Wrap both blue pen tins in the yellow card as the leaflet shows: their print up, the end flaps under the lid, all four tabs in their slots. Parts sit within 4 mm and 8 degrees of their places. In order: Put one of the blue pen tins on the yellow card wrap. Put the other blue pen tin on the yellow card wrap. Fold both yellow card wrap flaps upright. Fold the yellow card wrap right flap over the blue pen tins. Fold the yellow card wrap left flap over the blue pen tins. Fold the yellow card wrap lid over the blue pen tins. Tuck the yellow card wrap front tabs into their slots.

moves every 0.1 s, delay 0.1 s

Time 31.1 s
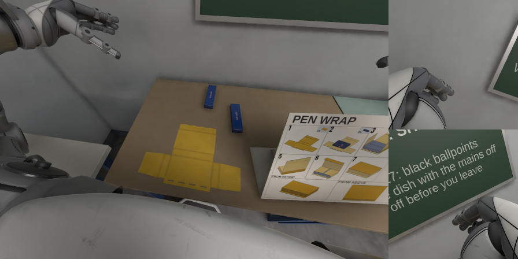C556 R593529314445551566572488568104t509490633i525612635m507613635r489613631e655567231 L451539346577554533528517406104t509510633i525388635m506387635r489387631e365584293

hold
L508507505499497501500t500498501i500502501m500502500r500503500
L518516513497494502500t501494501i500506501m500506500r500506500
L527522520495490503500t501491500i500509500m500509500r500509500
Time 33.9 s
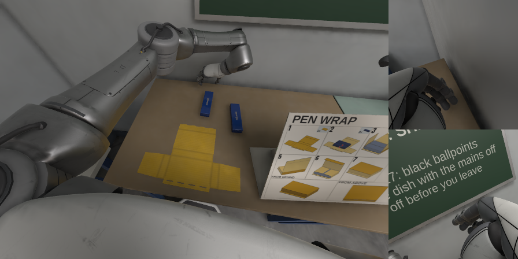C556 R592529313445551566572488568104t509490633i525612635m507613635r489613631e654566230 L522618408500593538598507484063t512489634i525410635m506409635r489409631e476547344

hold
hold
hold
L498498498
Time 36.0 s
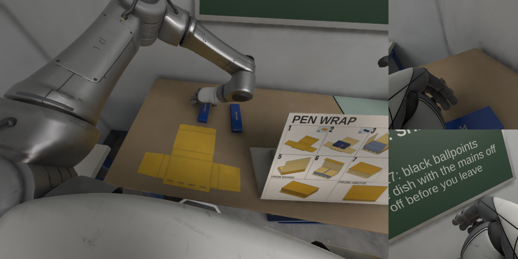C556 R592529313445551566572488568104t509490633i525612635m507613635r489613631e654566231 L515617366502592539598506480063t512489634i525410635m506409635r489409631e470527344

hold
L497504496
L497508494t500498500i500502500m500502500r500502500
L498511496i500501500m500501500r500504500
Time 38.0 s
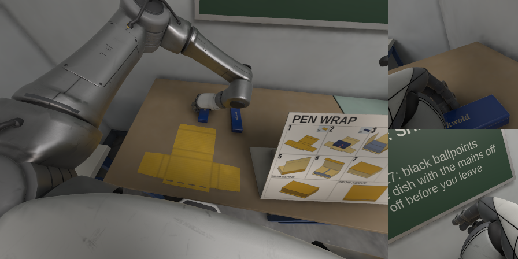C556 R592528313445551566572488568104t509490633i525612635m507613635r489613631e654566231 L514624364502592538598506480041t514480634i524423635m506423635r489424632e471531345

L499495499t501478495
L499491499t501478495
L499486499t501478495
L499482499t501478495
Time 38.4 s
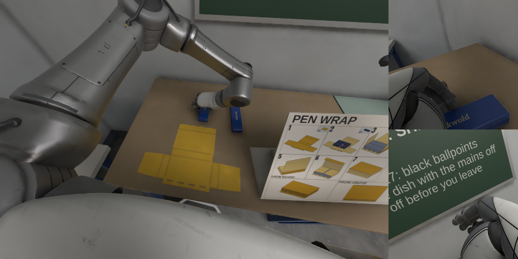C556 R592528313445551566572488568104t509490633i525612635m507613635r489613631e654566230 L514620364502592538598506480040t514480634i525424635m506424635r489424631e470529344

L499482500t501478495r500504499
L499486500t501478495
L499492499t501478495
Lt501478495i499511498
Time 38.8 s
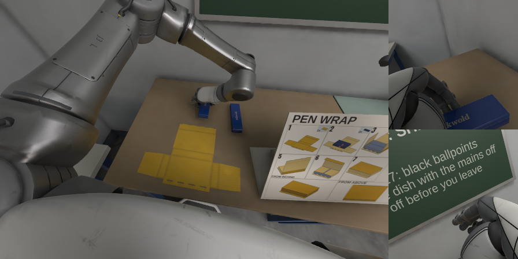C556 R592528313445551566572488568104t509490633i525612635m507613635r489613631e654566231 L514615364502592538598506480040t514480634i525424635m506424635r489424631e469525344

Lt501478495
Lt501478495
Lt501478495
Lt501478495 B494502501
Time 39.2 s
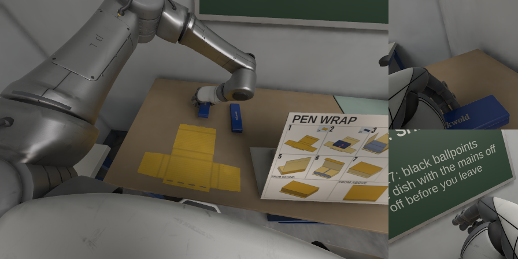C556 R592528313445551566572488568104t509490633i525612635m507613635r489613631e654566231 L514615364502592538598506480040t514480634i525424635m506424635r489424631e469525344

Lt501478495 B484506503
L497497497t501478495 B474510506
Lt501478495 B465514508
Lt500478495 B456517509
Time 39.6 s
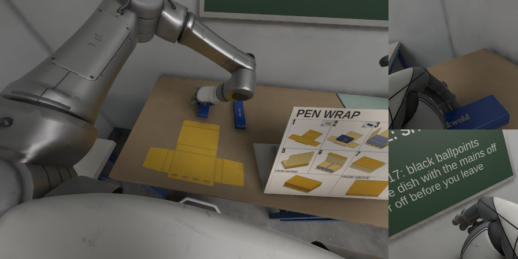C556 R592528313445551566572488569104t509490633i525612635m507613635r489613631e654566230 L514614364502592538598506480040t514480634i525424635m506424635r489424631e468525343

Lt500478495 B448520511
Lt500478495 B443521512
Lt500478495 B440522512
Lt500478495 B440523513
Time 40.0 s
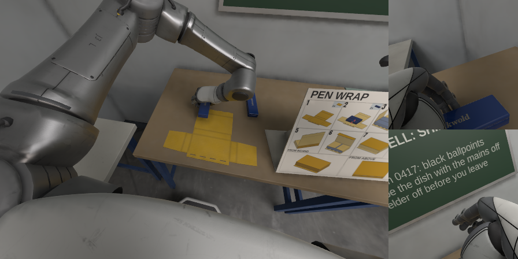C556 R592528313445551566572488569104t509490633i525612635m507613635r489613631e654566230 L514614364502592538598506480040t514480634i525424635m506424635r489424631e469525344

Lt500478495 B441523513
Lt500478495 B444521512
Lt500478495 B449519511
Lt500478495 B456517509
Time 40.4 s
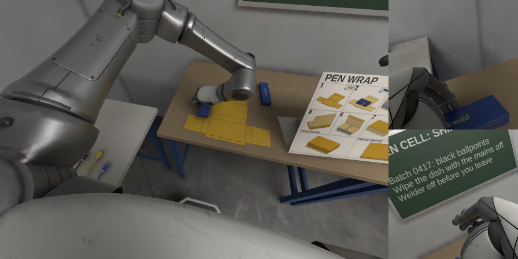C556 R593528314445551566572488568104t509490633i525612635m507613635r489613631e655566231 L514614364502592538598506480040t514480634i525424635m506424635r489424631e470525344

Lt500478495 B465513507
Lt500478495 B475509505
Lt500478495 B486506503
Lt500478495
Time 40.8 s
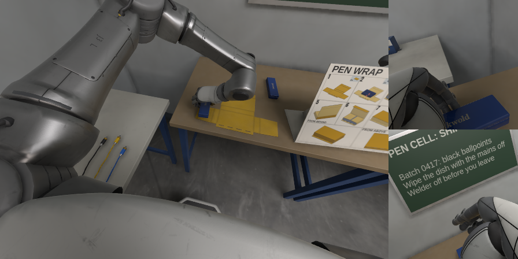C556 R593528314445551566572488568104t509490633i525612635m507613635r489613631e655567232 L515614365502592538598506480040t514480634i525424635m506424635r489424631e470525345

Lt500478495
Lt500478495
Lt499478495
Lt499478495
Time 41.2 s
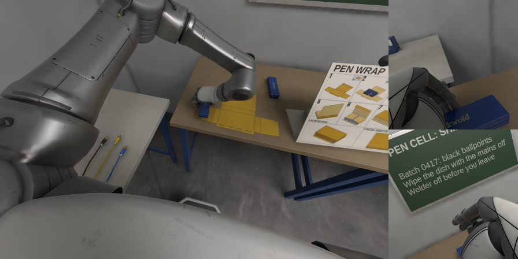C556 R592529313445551566572489569104t509490633i525612635m507613635r489613631e654566230 L514615364502592538598506480040t514480634i525424635m506424635r489424631e469525344

Lt499478495
Lt499478495
Lt499478495
Lt499478495
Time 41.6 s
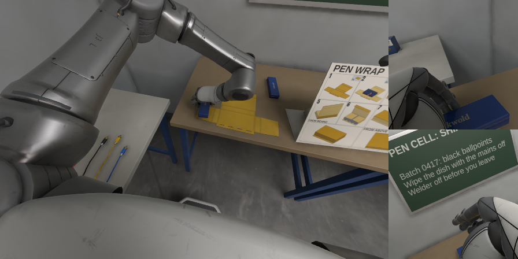C556 R592528313445551566572488568104t509490633i525612635m507613635r489613631e654566231 L514615364502592538598506480040t514480634i525424635m506424635r489424631e469525344

Lt499478495
R497503501500500499500t500502501i500498501m500497500r500497500 L499499499500504500500t499478495
R496514509499499496500t501506501i500494501m500494500r500494500 L502499498500513500500t499478495
R495526518498498493500t501509500i500491500m500491500r500491500 L504499498500521500500t499478495
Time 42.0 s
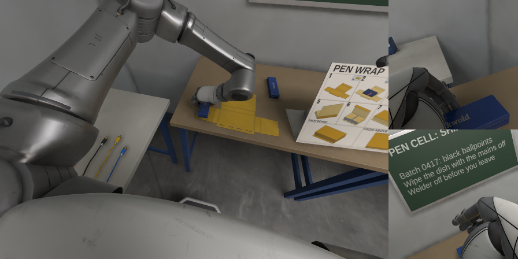C556 R592532315446553566571487569100t509493634i525608636m507610635r489610631e654567231 L515615364505592538596506471040t514480634i525424635m506424635r489424631e468524344

R494534525498497490500t502510500i500493499m500490500r500490500 L504499498500524500500t499478495
R492540528497496488500t502510500i500495498m500489500r500490500 L503499498500524500500t499478495
R491542529496496486500t502510500i500495499m500489500r500490500e496512513 L502499498500523500500t499478495
R491541529496496484500t501505500i500495500m500495500r500495500e495510518 L502499498500523499500t499478495
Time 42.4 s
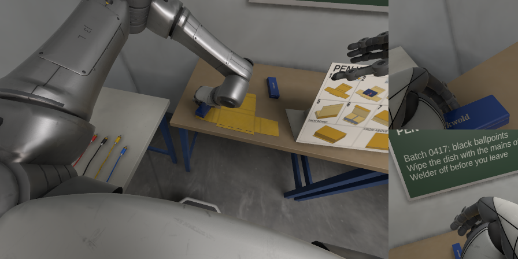C556 R590549328453565560564479574075t511506634i525599635m506596635r489597631e653572235 L517615363518592533579507439040t514480634i524424635m506424635r489424631e464519344

R490541530496495483500t501504500i500494500m500495500r500495500 L503499499500524499500t499478495
R490542529496495483500t500503500i500494500 L502499499500524500500t498478495
R490543528496496483500t500502500i500499500m500499500 L502499498500524500500t498478495
R490543528496495483500t500509500i500496500m500497500r500499500e489512526 L502499498500524500500t498478495
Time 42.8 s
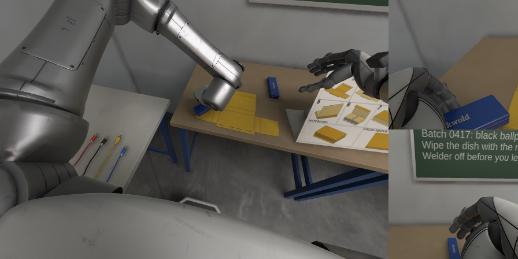C556 R587569340467579552552469580065t512510634i525592635m506591635r489592631e650575243 L520615363529592524551506414040t514480634i524424635m506424635r489424631e456515343

R490544529496495483500t500501500i500499500m500499500e488515526 L502499499500523500500t498478495
R490545528496495483500t500499500i500498500e487516525 L502498499500523499500t498478495
R490545526496496484500m500501500 L502498499500524499500t498478495
R490546525496496485500 L503499499500524499500t498478495
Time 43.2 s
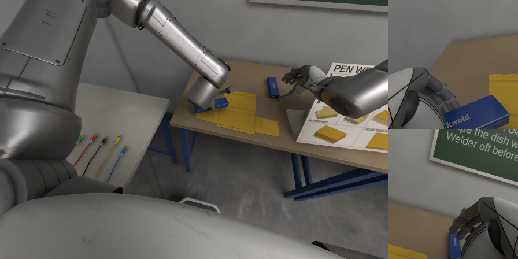C556 R584590353484588544537464586062t512512634i525591635m506590635r489592631e645582254 L522615362536593512517506402040t514480634i524424635m506424635r489424631e447512343

R491547524497496487500 L503499499500524500500t498478495e482494497
R494546522498497489500 L503499499500524500500t498478495
R496543517499498493500 L505498499500523499500t498478495
R497537513500499496500e488521503 L504499499500519499500t498478495
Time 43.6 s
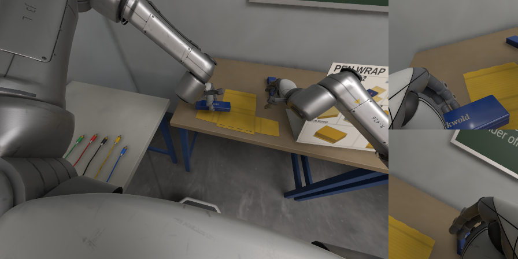C556 R582610362496592539527463589063t512511634i525590635m506591635r489592631e640589259 L524615361538593499480507402040t514480634i524424635m506424635r489424631e440509341

R498529508 L501498500500510499500t498478495
R500519504 Lt498478495
R500508501 L499499499500500500500t498478495
L500499499t498478495
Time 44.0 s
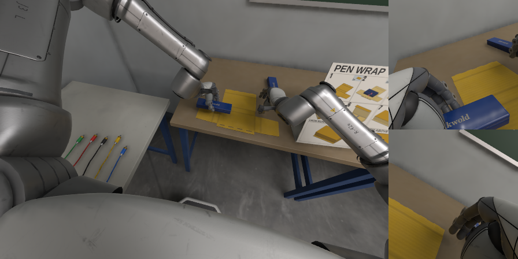C556 R581619365497592540526462589063t512511634i525590635m506591635r489592631e637594259 L525615361538593495472507404040t514480634i524424635m506424635r489424631e438509341

Lt497478495
Lt497478495
Lt497478495m500507499
R499499499 Lt497478495
R499498498 Lt497478495
L500499499t497478495
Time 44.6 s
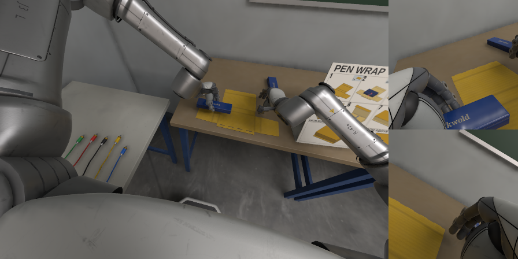C556 R581619365497592540526462589063t512511634i525590635m506591635r489592631e637594259 L525615361538593495472507404040t514480634i524424635m507424636r489424631e438509341

Lt497478495i500511498
Lt497478495
Lt497479496
Lt497480496i499510498m500506498
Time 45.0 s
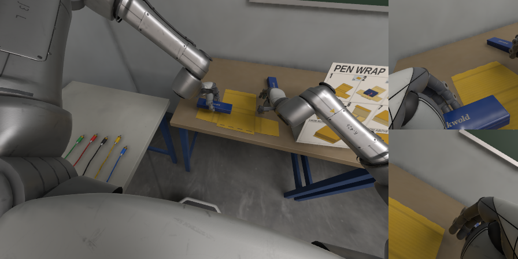C556 R581619365497592540526462589063t512511634i525590635m506591635r489592631e637594259 L525615361538593495472507404040t514480634i525424636m507424636r489424631e438509341

R497502498 Lt496481496i499509498
R496506497 Lt496482496i499508498m499505498
R495505498 Lt496482496r500503499
R493502499 Lt496482496
